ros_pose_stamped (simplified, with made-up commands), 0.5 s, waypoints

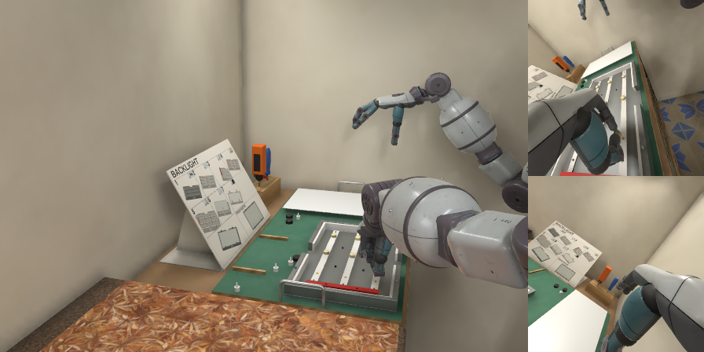R 585 -482 275, 38 3 -93, 92 8 38, 119, tips 21 -14 152, 30 130 154, 6 130 155. L 521 111 50, 0 0 -100, -39 92 0, 1, tips 24 -43 133, 27 -72 135, 8 -56 80. Base. Camera 444 1195 599, 30 -91 -28, -95 -31 -1
right_pose: {position: {x: 0.5847, y: -0.4820, z: 0.2747}, orientation: {x: 0.663, y: 0.724, z: 0.141, w: 0.131}}
right_gripper: {position: 0.1190}
right_thumb: {thumb_x: 0.0213, thumb_y: -0.0135, thumb_z: 0.1519}
right_index: {index_x: 0.0299, index_y: 0.1296, index_z: 0.1536}
right_middle: {middle_x: 0.0058, middle_y: 0.1303, middle_z: 0.1545}
left_pose: {position: {x: 0.5211, y: 0.1113, z: 0.0504}, orientation: {x: -0.197, y: 0.980, z: 0.000, w: 0.000}}
left_gripper: {position: 0.0005}
left_thumb: {thumb_x: 0.0241, thumb_y: -0.0427, thumb_z: 0.1334}
left_index: {index_x: 0.0269, index_y: -0.0718, index_z: 0.1354}
left_middle: {middle_x: 0.0084, middle_y: -0.0555, middle_z: 0.0799}
base: {forward: 0.0000, left: 0.0000, turn_left: 0.000}

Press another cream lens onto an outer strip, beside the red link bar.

right_pose: {position: {x: 0.5847, y: -0.4822, z: 0.2741}, orientation: {x: 0.663, y: 0.724, z: 0.141, w: 0.131}}
right_index: {index_x: 0.0300, index_y: 0.1295, index_z: 0.1536}
right_middle: {middle_x: 0.0057, middle_y: 0.1302, middle_z: 0.1545}
left_pose: {position: {x: 0.5211, y: 0.1113, z: 0.0264}, orientation: {x: -0.200, y: 0.980, z: 0.001, w: 0.000}}
left_gripper: {position: 0.0002}
left_thumb: {thumb_x: 0.0243, thumb_y: -0.0459, thumb_z: 0.1319}
left_index: {index_x: 0.0270, index_y: -0.0688, index_z: 0.1337}
left_middle: {middle_x: 0.0084, middle_y: -0.0546, middle_z: 0.0826}
base: {forward: -0.0008, left: -0.0007, turn_left: -0.001}
